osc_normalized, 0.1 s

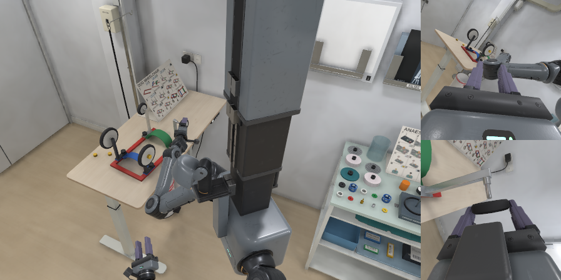R 22 -809 1078, -38 -91 -15, -14 -11 99, 80. L 390 -135 1070, -11 -98 14, -86 17 49, 36. Base. Camera 349 606 2228, -25 -71 -66, -94 33 -1

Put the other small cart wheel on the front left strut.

[0.011, -0.014, -0.001, 0.000, 0.000, 0.000, -0.49, 0.000, 0.000, 0.000, 0.000, 0.000, 0.000, 0.24, 0.000, 0.000, 0.000]
